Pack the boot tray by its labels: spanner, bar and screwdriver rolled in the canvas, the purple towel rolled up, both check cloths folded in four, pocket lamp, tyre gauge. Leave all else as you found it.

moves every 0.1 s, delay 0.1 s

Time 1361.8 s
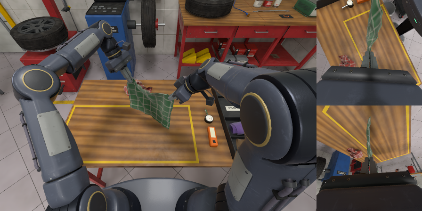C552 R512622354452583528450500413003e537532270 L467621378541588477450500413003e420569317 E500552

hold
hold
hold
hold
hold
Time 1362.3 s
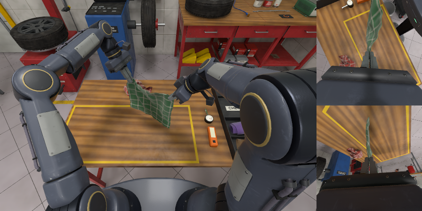C552 R512622354452583528450500413003e537532270 L467621378541588477450500413003e420569317 E500552

hold
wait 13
L500500499
R499503496 L499503496
R497507493 L497507493
R494511490 L495511489
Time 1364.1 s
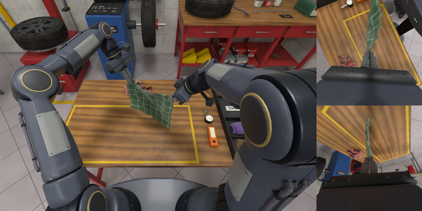C552 R512623353452583528450500413003e537532270 L467622377541588477450500413003e419569316 E500552

R492515487 L493515487
R492516485 L492516486
R492515485 L493516485499500500500
R493515484499500501500 L493516485
R493515484 L492515485499500501500
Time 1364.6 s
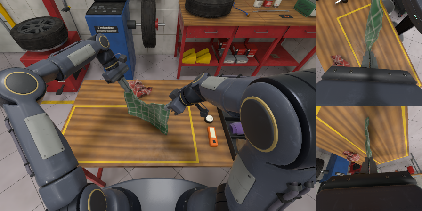C552 R507632346452583528450500413003e537532269 L463631370541588476450499413003e413568312 E500552

R494514485 L492514485
R494515484499500500500 L493515484499500501500
R494515484499500501500 L493515484
R493515484499500501500e496502504 L492516484499500500500
R492515484498500501500 L492516485499500501500
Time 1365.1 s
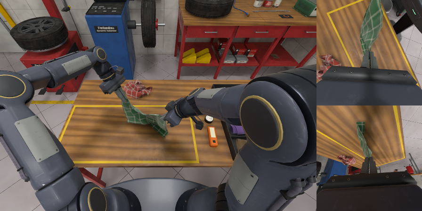C552 R504640338450583526450497413003e537532271 L458640362540588475451497413003e408567307 E500552

R491515484 L492515485498500501500
R492515484499500501500 L492515485498500501500
R493515484498500501500 L492515485499500501500
R493516484498500501500 L492515484499500501500
R492516485499500501500 L492515484498500501500
